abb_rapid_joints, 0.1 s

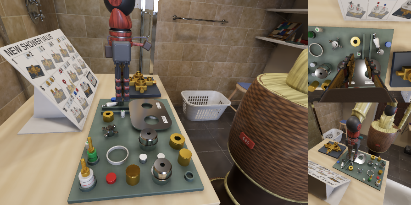R joints 18 27 27 85 0 40 -18, 614 -186 113, 0 0 -100, 0 -100 0, 32. Torso joints 255. Camera 631 310 372, -23 -83 -51, -97 22 8
MoveAbsJ [17.9,27.0,27.3,85.3,0.1,40.1,-17.8], vmax, fine, tool0;
g_MoveTo 32.0;
Set_torso [254.9];

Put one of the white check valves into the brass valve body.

MoveAbsJ [17.7,27.6,27.9,85.2,0.5,38.7,-18.0], vmax, fine, tool0;
